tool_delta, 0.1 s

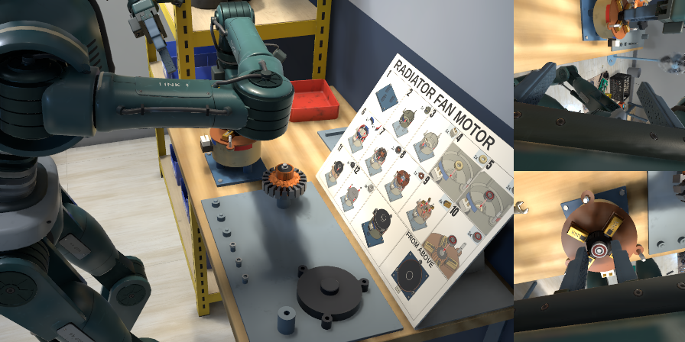R -39 587 1027, 0 100 0, 27 0 -96, 32. L -202 532 1204, 40 59 -70, -5 -75 -66, 110. Base. Camera 711, 0 57 82, 100 -1 0

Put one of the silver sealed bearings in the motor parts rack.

R500499504 B500500500
